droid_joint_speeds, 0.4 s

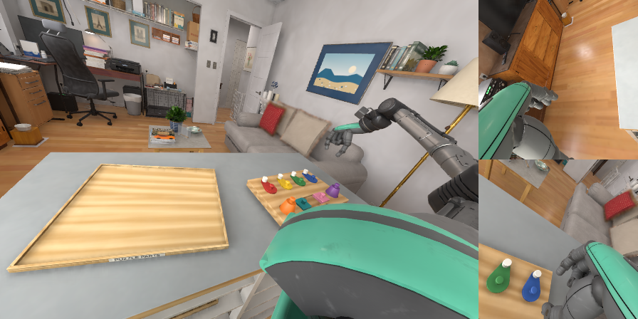R joints 85 127 -63 63 111 -71 -24, 170 -811 218, 0 0 -100, 79 -61 0, 28, tips 15 17 124, 15 77 125, 7 43 74, -10 40 66, -21 39 59. L joints 126 55 -53 109 89 -116 51, 447 220 385, 0 0 -100, -100 0 0, 96, tips 15 12 123, 21 -106 124, 4 -106 125, -13 -107 122, -28 -104 102. Torso joints 150. Base. Head -55 20. Camera 179 -77 414, 43 -77 -47, -79 -57 21

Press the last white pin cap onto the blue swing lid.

done
